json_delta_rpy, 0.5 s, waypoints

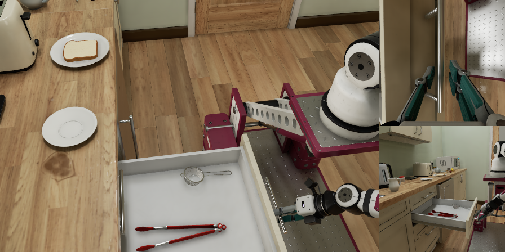R 310 -160 32, -31 -58 -75, 0 79 -61, 30. Camera 809 -530 1055, -66 11 -74, 15 99 1

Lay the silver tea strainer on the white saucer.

{"arm": {"position": {"x": 10.9, "y": 18.9, "z": 59.0}, "rotation": {"roll": -0.6, "pitch": 0.9, "yaw": -5.7}, "grip": 0.29}}
